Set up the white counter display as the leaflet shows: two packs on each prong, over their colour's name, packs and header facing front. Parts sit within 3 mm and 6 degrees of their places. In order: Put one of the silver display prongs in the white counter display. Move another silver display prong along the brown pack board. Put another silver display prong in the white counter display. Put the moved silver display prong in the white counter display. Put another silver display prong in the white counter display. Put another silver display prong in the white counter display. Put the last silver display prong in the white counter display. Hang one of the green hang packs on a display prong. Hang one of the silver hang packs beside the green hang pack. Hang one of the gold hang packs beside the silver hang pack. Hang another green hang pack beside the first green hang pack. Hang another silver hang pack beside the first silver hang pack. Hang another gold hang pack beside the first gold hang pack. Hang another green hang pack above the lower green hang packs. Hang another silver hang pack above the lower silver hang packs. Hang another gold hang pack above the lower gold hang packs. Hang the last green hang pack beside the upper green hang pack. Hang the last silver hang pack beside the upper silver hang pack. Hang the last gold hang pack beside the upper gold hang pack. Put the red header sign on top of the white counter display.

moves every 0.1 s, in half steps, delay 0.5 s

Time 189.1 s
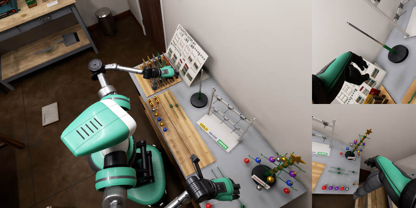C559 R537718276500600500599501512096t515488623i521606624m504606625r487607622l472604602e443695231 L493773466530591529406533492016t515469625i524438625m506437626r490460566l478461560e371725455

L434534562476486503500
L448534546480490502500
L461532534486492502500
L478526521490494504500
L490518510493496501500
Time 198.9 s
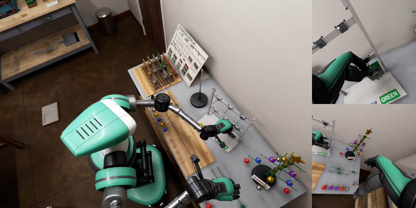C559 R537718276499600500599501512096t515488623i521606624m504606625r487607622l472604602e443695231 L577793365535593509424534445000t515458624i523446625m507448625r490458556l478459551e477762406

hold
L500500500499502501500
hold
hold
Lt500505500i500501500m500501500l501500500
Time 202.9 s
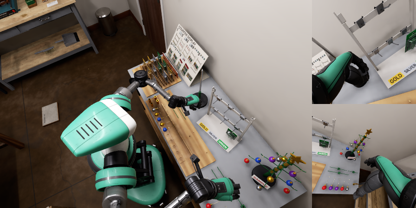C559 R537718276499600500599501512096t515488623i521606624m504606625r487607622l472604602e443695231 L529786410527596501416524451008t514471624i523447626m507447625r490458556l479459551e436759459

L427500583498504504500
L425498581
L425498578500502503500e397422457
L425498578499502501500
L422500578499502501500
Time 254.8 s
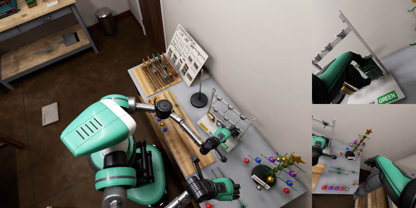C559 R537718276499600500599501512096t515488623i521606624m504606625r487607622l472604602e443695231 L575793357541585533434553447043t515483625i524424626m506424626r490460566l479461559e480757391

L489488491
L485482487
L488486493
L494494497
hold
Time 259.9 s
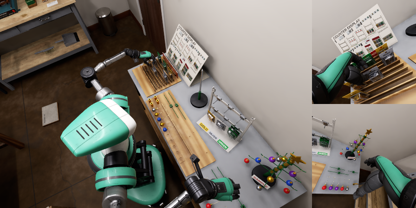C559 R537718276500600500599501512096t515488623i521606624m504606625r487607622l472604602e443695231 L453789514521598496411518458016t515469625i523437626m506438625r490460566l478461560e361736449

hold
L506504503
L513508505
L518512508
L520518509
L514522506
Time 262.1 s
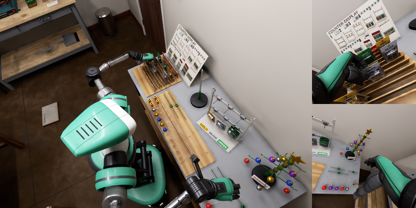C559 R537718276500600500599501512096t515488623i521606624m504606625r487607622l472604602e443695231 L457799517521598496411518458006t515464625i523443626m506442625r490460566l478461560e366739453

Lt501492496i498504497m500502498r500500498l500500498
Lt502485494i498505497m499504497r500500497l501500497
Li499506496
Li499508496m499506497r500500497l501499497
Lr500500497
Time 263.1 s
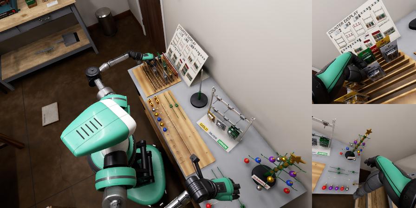C559 R537718276500600500599501512096t515488623i521606624m504606625r487607622l472604602e443695231 L457799517521598496411518458000t515459624i524447625m506447624r490460561l479460555e366739453

L499488499
L499484499r499499499l500499499
L500480500
L500474500
L500464500r500499499
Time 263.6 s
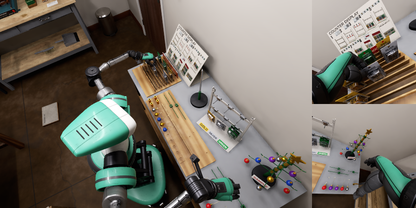C559 R537718276500600500599501512096t515488623i521606624m504606625r487607622l472604602e443695231 L457797517521598496411518458000t515459624i524447625m506447624r490459557l479459552e365739453

L500454500
L503446494
L508440485
L520444465
L533454439
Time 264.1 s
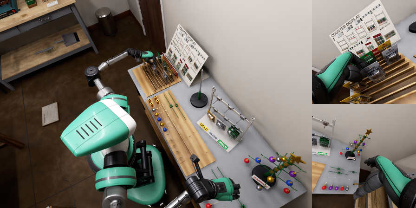C559 R537718276499600500599501512096t515488623i521606624m504606625r487607622l472604602e443695231 L457790517521598496411518458000t515459624i524447625m506447624r490458556l478458551e365737452

L545466419
L551478408
L554488406501498499500
L557494403500496497500
L557498403500496497500
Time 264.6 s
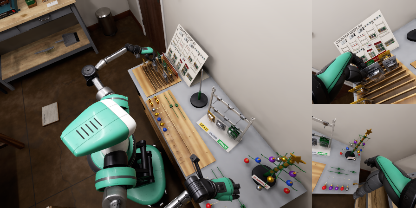C559 R537718276500600500599501512096t515488623i521606624m504606625r487607622l472604602e443695231 L462776507521598496411518458000t515459624i524447625m506447624r490458556l478458551e363731450

L560502406500496497500
L561506407502496496500e532474514
L561508407500496494500e537500525
L562510409500496494500e541522538
L564512410502494496500
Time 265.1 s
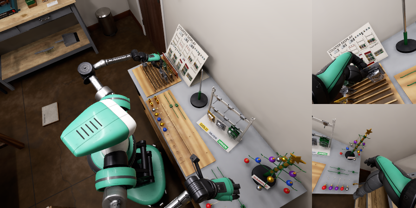C559 R537718276500600500599501512096t515488623i521606624m504606625r487607622l472604602e443695231 L476774484522597498412519456000t515459624i524448625m506447624r490458556l478458551e364719447

L565512412502494496500
L564514413500494494500
L562514411500494494500
L562514409503496494500
L562516409503496494500
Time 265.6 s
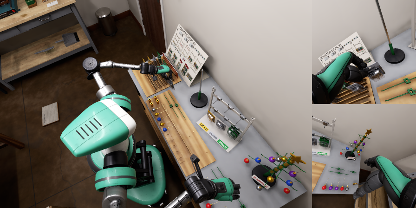C559 R537718276500600500599500512096t515488623i521606624m504606625r487607622l472604602e443694231 L494777456526596501415523453000t515459624i524448625m506447624r490458556l478458551e375720456

L561516410502494496500t501488496i498509497l500500499
L561516410502494496500
L561518407503496497500
L560518406503496494500e627578457
L560516406503494494500e621560447
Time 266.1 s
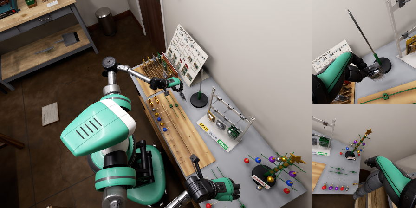C559 R537718276500600500599500512096t515488623i521606624m504606625r487607622l472604602e443694231 L512781431531595503419528449000t515459624i524448625m506447624r490458556l478458551e402737467

L561516407502494496500
L562516409502496496500
L564516410502496496500
L565516412502496496500
L565514417502498496500e572512419
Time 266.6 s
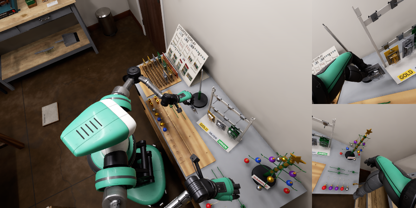C559 R537718276499600500599501512096t515488623i521606624m504606625r487607622l472604602e443695231 L527785409534594506422532446000t515460624i524449625m506447624r490458556l478458551e437760458

L567514426502498496500e562502423
L567510448
L560508474500498497500
L547504494
L531502507
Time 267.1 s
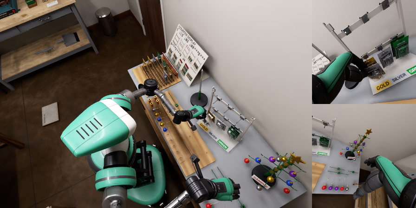C559 R537718276500600500599501512096t515488623i521606624m504606625r487607622l472604602e443695231 L544790384536593509425534443000t515460624i524449625m506447624r490458556l478458551e461769437

L515500510500500497500
hold
L500498503499500499500
hold
hold
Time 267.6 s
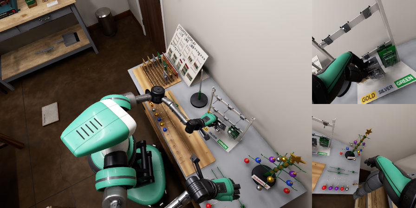C559 R537718276499600500599501512096t515488623i521606624m504606625r487607622l472604602e443695231 L558792377537592511427536442000t515460624i524449625m506447624r490458556l478458551e469768425

hold
hold
L508502506500492503500
L515504510498486504500
L517502512
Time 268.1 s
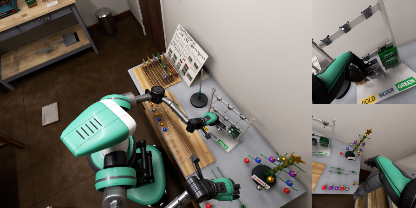C559 R537718276499600500599501512096t515488623i521606624m504606625r487607622l472604602e443695231 L559791378538592510427537442000t515460624i524449625m506447624r490458556l478458551e469768425

L514500512
L511498512
L510500510
L508502506499500501500
L507502504497500503500
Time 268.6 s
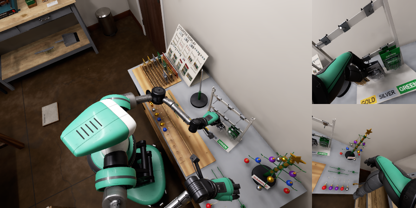C559 R537718276499600500599501512096t515488623i521606624m504606625r487607622l472604602e443695231 L561792380535593512430535437000t515460624i524449625m506447624r490458556l478458551e470768423

L504500504497500506500
L504500504496500507500
L503502503496506504500
L501502501497510503500
L500500503499508501500t502486495i498508496m500505498r500499500
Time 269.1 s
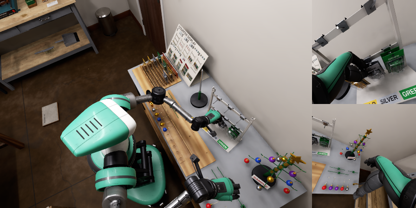C559 R537718276500600500599501512096t515488623i521606624m504606625r487607622l472604602e443695231 L564793382534593511430533437000t515460624i524449625m506447624r490458556l478458551e470767423

hold
hold
hold
Lt500505500i500501500m500501500l501500500
Lt500507501i500501500m500501500
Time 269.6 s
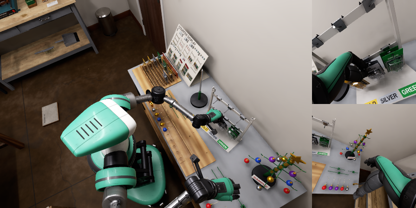C559 R537718276499600500599501512096t515488623i521606624m504606625r487607622l472604602e443695231 L565793383531595507426529440000t515460624i524449625m506447625r490457556l478458551e470767424

Lt501508501m500500499
Lt501511501i500500499
Lt499509501i500499500m500499500
Lt498508500
Lt497508500
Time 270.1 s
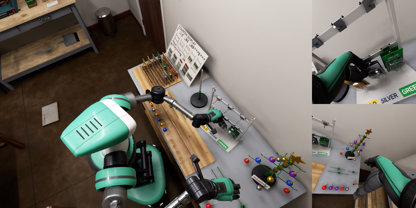C559 R537718276499600500599501512096t515488623i521606624m504606625r487607622l472604602e443695231 L565793383531595507425529440001t515465625i524450625m506448625r490457556l478458551e470767424

Lt498508499
Lt498508499
Lt498509499
Lt499506500
hold
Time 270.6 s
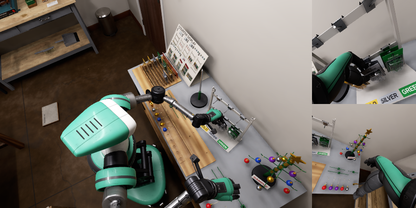C559 R537718276499600500599501512096t515488623i521606624m504606625r487607622l472604602e443695231 L565793383531595507425529440014t513477626i524449625m506447625r490457556l478458551e470767424

Lt500501500
hold
L500496500
L500490500
L499480499t500499500e504486502
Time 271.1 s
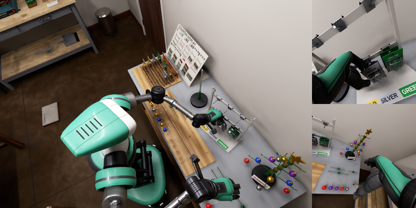C559 R537718276499600500599501512096t515488623i521606624m504606625r487607622l472604602e443695231 L565793383531595507425529440025t511488625i524449625m506447625r490457556l478458551e470767424

L497470497e507482502
L496468498
hold
hold
L501500501
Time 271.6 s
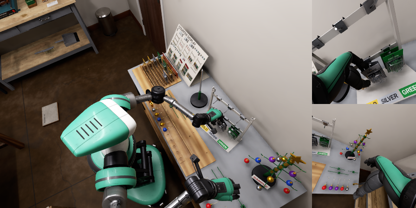C559 R537718276500600500599501512096t515488623i521606624m504606625r487607622l472604602e443695231 L565790382531595507426529440025t511488625i524449625m506447625r490457556l478458551e470766424

hold
L500498500t504485500i500490501m500488501r500502507l501502506
L499496496503498500500t504491500i501479501m500482501
L499494490507498499500t503499499i500482500m500480500
L498496486509498497500i499485500r500500502
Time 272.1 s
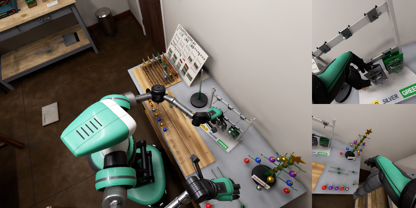C559 R537718276499600500599501512096t515488623i521606624m504606625r487607622l472604602e443695231 L564787382531595507425529440024t511487625i524449625m506447625r490457556l478458551e471764424

L496500484511498498500i499492500r500500502l500500502
L498502483513498496500
L498506483514496495500r500500502l500500502
L496510481516496496500r500501501l500500502
L496510481514498498500r500501501
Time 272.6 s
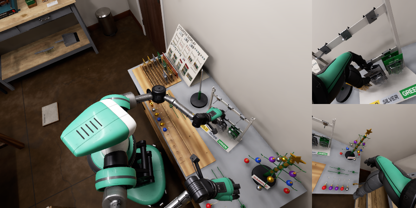C559 R537718276499600500599501512096t515488623i521606624m504606625r487607622l472604602e443695231 L564786380532594512427533440041t515482624i524427626m506425625r490459563l479461557e472764422

L498512483513498496500r500501501
L498514486511498495500
L500512492509498495500
L501510499506498495500
L501510501506500495500
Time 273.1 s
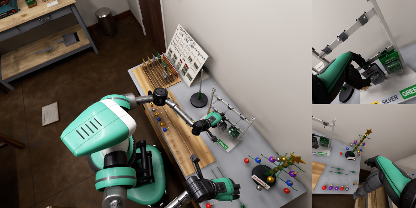C559 R537718276499600500599501512096t515488623i521606624m504606625r487607622l472604602e443695231 L563788376535591524429542443044t515483624i523424626m506424625r490459565l479461559e474764417

L501510501504500493500
L504508504503500494500
L507506507
L507504507
L505502506
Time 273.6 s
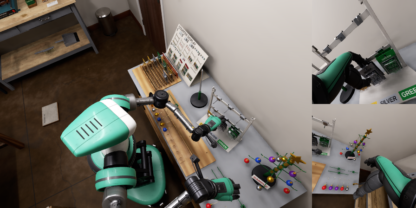C559 R537718276499600500599501512096t515488623i521606624m504606625r487607622l472604602e443695231 L564791375539587532432550446044t515483624i523424626m506424625r490460566l479461560e474765414

L504500504
L503498503
L503498503
hold
hold
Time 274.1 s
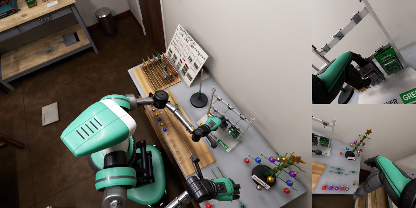C559 R537718276499600500599501512096t515488623i521606624m504606625r487607622l472604602e443695231 L565793376541585533434552447044t515483624i523424626m506424625r490460566l479461560e474766414

hold
L499496499
L494494497
L489488491
L485486487e503490500
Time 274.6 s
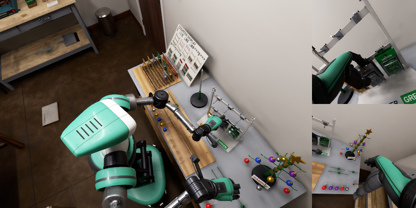C559 R537718276499600500599501512096t515488623i521606624m504606625r487607622l472604602e443695231 L566793377541585533434552447044t515483624i523424626m506424625r490460566l479461560e474766414

L477488481
L471496478
L479506484
L493510493
L501512501
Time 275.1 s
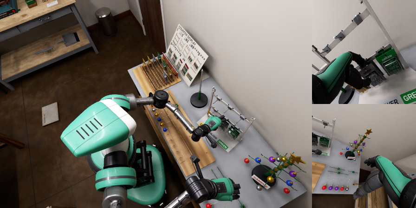C559 R537718276499600500599501512096t515488623i521606624m504606625r487607622l472604602e443695231 L564791375541585533434552447044t515483624i523424626m506424625r490460566l479461560e474765414

L505510506
L507504507
L505500506
L504500504
L506500503
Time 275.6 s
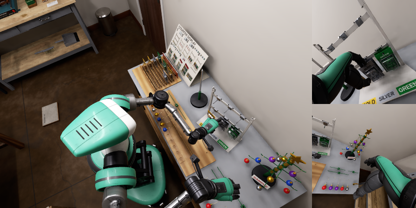C559 R537718276499600500599501512096t515488623i521606624m504606625r487607622l472604602e443695231 L560792372541585533434552447044t515483624i523424626m506424625r490460566l479461560e474766414

hold
L501498501
hold
hold
L496498498
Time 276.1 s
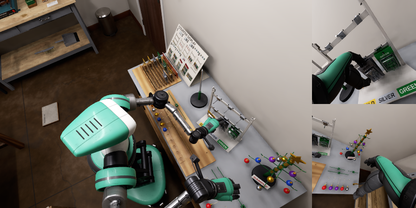C559 R537718276500600500599501512096t515488623i521606624m504606625r487607622l472604602e443695231 L562793373541585533434552447044t515483624i523424626m506424625r490460566l479461560e474766414

L493494496
L489488491
L485482487
L488486490
hold
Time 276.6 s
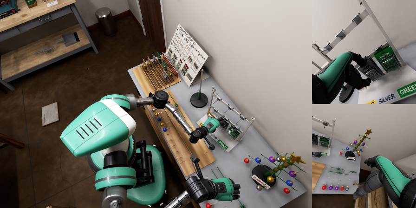C559 R537718276499600500599501512096t515488623i521606624m504606625r487607622l472604602e443695231 L561792373541585533434552447044t515483624i523424626m506424625r490460566l479461560e474766414

hold
hold
L492494497t500495501i500506500m500505501
L482488495t500489501i500512500m500511501
L467484506499502501500t500489500i500512500m500512500
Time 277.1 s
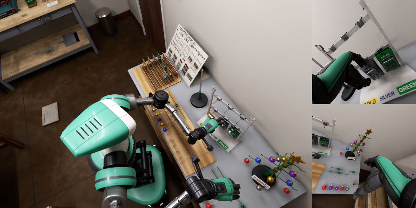C559 R537718276499600500599501512096t515488623i521606624m504606625r487607622l472604602e443695231 L559790371541585533434552447044t515483624i523424626m506424625r490460566l479461560e474766414

L454482524t500495500i500506500m500506500e486496546
L445484552497502503500t500495500i500503500m500504500e472496570
L441488574497502506500t500497499i500503499m500502499e458498586
L441492589497504506500t500498500i500501500m500502500e445496593
L442496593496504504500t500499500e432494594
L443496594496502504500t500499500e423490591
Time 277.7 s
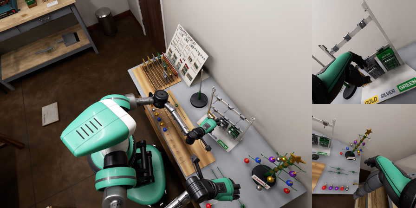C559 R537718276499600500599501512096t515488623i521606624m504606625r487607622l472604602e443695231 L554787372541586532433552447023t515473625i524435626m506435626r490460566l479461560e473765419

L445498596497502506500e417484586
L445498596497504506500e408478581
L445498593496504504500e399468576
L445498593496504504500
L445498593494504505500
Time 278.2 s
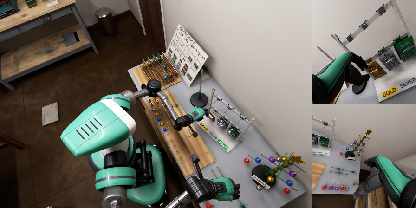C559 R537718276499600500599501512096t515488623i521606624m504606625r487607622l472604602e443694231 L539785393539588527430548447017t515470625i524437626m506438626r490460566l479461560e457764443

L443498592494504505500
L442498593494504505500
L440500591496504504500
L439500590496504504500
L438498589494504505500
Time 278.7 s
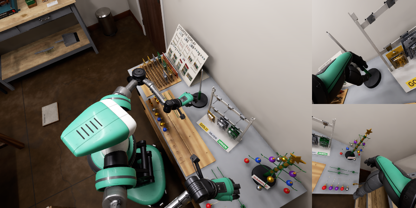C559 R537718276499600500599501512096t515488623i521606624m504606625r487607622l472604602e443695231 L524785419537590522426543448016t515469624i524437626m506438626r490460566l479461560e428755463

L436498587494504505500e391430471
L435498586494504505500
L434498587493504504500
L432500586493504504500
L432500583496504504500
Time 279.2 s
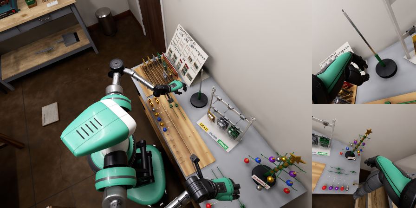C559 R537718276499600500599501512096t515488623i521606624m504606625r487607622l472604602e443695231 L506785446533593516422537450016t515469624i524437626m506438626r490460566l479461560e395734465

L431500581496506504500
L428500581494506505500
L428500581496504504500
L429498580496504504500
L429498580494504503500
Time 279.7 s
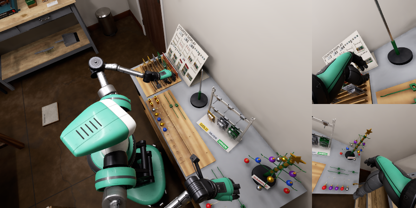C559 R537718276499600500599501512096t515488623i521606624m504606625r487607622l472604602e443694231 L488785470530595510418531451016t515469624i524437626m506438626r490460566l479461560e373718453

L431498578496504501500e580432480
L428502578496504504500e558472498
L425504578496504504500e545492510
L424504577496504504500e533506521
L425504575496504504500e522520529
